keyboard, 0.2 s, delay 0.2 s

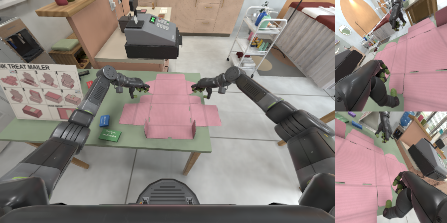R 187 535 520, -11 99 5, -84 -12 53, 28, tips 16 17 107, 16 77 108, 6 44 74, -10 40 66, -21 39 59. L -157 538 526, 12 99 4, -86 13 -49, 28, tips 16 -17 107, 16 -77 107, 6 -44 74, -10 -40 66, -21 -39 60. Base. Head 0 52. Camera 601, 0 80 60, 100 0 0

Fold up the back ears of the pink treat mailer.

R> d2 f21 w1 x1 L> a1 f21 w2
